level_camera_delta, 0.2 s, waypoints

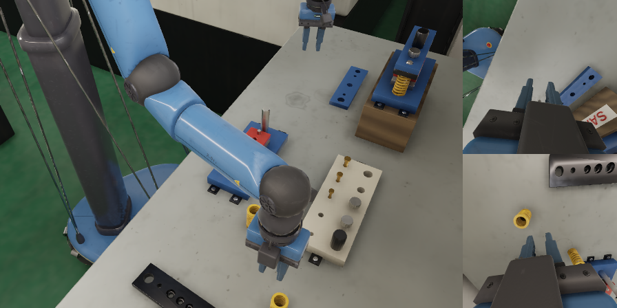R 80 698 373, 0 100 0, -89 0 46, 25. L 242 683 1091, 0 100 0, 100 0 -8, 29. Base. Camera 789, 0 73 69, 100 0 0

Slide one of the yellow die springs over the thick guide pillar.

R507501468501500500525 L500500499
